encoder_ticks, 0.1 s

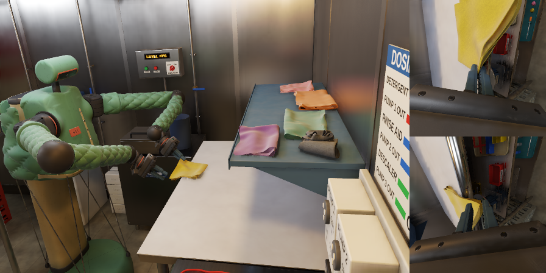R joints 99 41 -120 137 -159 71 13, 648 -69 912, 76 20 -61, -59 -15 -79, 20. L joints 84 47 -98 133 26 -75 -4, 695 86 934, 76 -16 -63, -62 13 -77, 4. Torso joints 634. Base. Camera 1328 -1417 1646, -30 89 -34, 95 29 -8
3177,2514,682,3605,233,2858,2197,20,2999,2579,931,3556,2349,1199,2000,4,634,0,0,2048

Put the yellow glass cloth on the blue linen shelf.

3182,2516,682,3607,234,2851,2187,51,2999,2579,931,3557,2348,1198,2000,3,634,0,0,2048
